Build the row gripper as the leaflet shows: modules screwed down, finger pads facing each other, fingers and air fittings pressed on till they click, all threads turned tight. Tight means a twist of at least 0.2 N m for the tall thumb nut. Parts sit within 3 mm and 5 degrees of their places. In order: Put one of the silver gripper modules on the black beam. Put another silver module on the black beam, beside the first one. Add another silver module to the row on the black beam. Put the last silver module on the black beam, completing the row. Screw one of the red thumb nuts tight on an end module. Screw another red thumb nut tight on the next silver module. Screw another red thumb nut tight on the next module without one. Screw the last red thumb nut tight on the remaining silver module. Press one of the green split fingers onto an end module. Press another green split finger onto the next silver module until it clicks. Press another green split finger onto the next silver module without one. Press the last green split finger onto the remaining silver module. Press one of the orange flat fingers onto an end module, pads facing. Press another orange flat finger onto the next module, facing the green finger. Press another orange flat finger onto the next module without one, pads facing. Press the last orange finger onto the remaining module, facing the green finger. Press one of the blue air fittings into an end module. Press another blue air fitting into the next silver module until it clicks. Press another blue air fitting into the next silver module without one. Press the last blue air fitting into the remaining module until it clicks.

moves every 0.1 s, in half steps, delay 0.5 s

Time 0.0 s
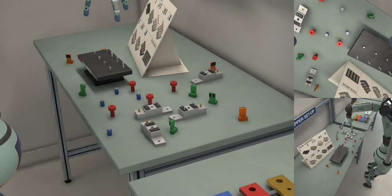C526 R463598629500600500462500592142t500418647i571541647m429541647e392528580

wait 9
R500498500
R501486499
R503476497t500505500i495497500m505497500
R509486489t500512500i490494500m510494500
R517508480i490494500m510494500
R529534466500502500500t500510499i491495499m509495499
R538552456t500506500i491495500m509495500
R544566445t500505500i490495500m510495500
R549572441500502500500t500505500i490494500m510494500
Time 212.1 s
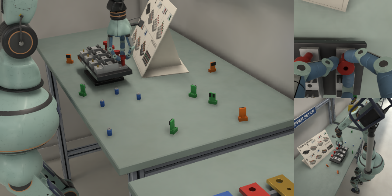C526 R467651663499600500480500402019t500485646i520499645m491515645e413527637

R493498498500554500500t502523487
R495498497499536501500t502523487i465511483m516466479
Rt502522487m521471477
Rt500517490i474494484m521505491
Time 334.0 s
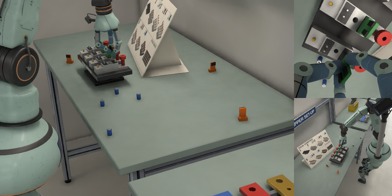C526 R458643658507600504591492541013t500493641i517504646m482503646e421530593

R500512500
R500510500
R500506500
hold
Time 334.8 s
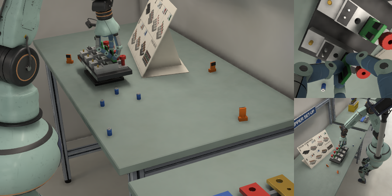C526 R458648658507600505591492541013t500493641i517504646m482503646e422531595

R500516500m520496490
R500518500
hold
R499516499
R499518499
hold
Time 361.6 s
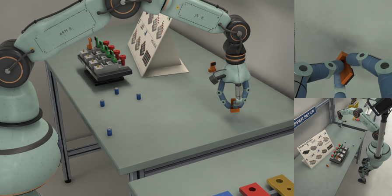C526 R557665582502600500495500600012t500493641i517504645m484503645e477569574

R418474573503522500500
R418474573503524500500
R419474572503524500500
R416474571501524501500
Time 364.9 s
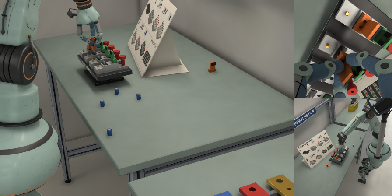C526 R438644685511599505589488544011t500493641i517504645m484503645e416536609

R499512499
R500512500
R500510500
R500510500
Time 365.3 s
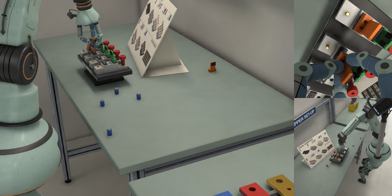C526 R439645685511599507589487543011t500493641i517504645m484503645e417536609

R500506500
hold
hold
R500504500t500502499i482495491m518497491
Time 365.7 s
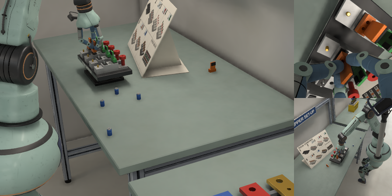C526 R439647685511599507589487543012t500493641i517504645m484503645e417537610

R500510500
R499514499m519496491
R499516499
R499518499
Rm518496491
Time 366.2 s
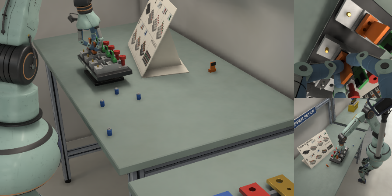C526 R439648685511599507589487543011t500493641i517504645m484503645e417537611

R497518500
R497520500
hold
hold
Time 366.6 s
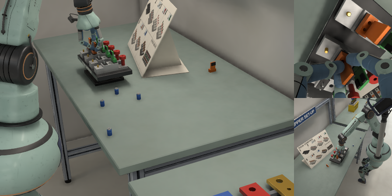C526 R439649685511599507589487543011t500494641i517504645m484502644e417537611

R499504501
hold
R499502499
R499496499t500502499
R499494499
R500492500
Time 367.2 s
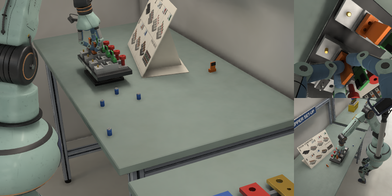C526 R439649685512599507589486543011t500494641i517504645m484503644e417537611

R499492499
R499492499
hold
hold
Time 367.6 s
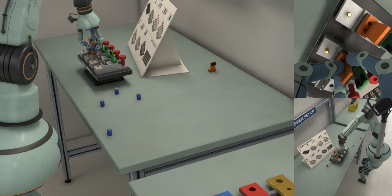C526 R439648685511599507589487543011t500493641i517504645m484503645e417537611

R500496500t500501499i490498496m510498496
Rt500499500i501500500m501500500
Rt500498500i502501500m498501500
R499498499t500496501i504502500m496503500
Rt500496501i503503500
Rt500497500
Rt500493502i500503500m499504500
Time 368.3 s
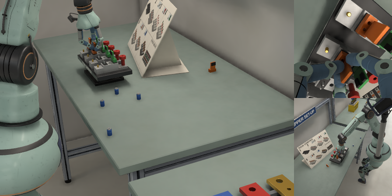C526 R439648685511599507589487543011t500493641i517504645m484503645e417537611

Rt500491503i499504501m499505501
Rt500491504i499504501
Rt500494503m499503501
R500490500t500496502m500502501
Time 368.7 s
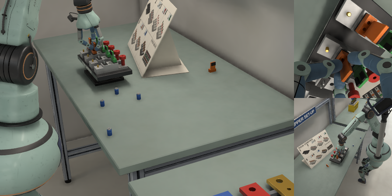C526 R439648685511599507589487543019t500489642i521506645m481505645e417537610

R500470500i500501500
R500444500m500501500
R499420501t500499500
R495404507500496500500
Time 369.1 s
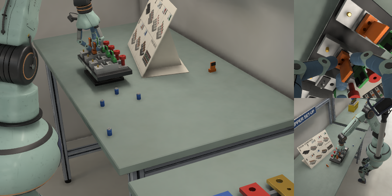C526 R438648685511599507589487543028t500480645i521510646m480509646e417537610

R491396511497490500500
R485396519494484502500
R477400528494476505500
R470406535493470507500t500498500i501501500m498502500
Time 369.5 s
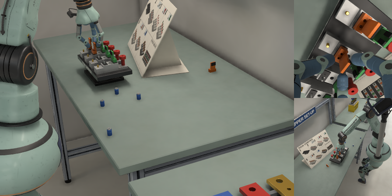C526 R439639685511599507589487543030t500477647i520511646m480511647e416534605

R465412539493466507500
R466422540493464507500
R467430538493466507500i501501500
R473442532494470505500
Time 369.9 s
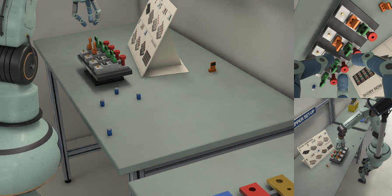C526 R436616688509599506585489552031t500477647i521511646m480511646e413532602

R479460524497478505500
R488478513498488504500
R495492507
hold
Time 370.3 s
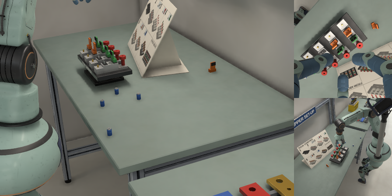C526 R429598696504600502570496572035t500475647i521512647m478513646e412536610

hold
hold
R500504500
R500516500e501518501
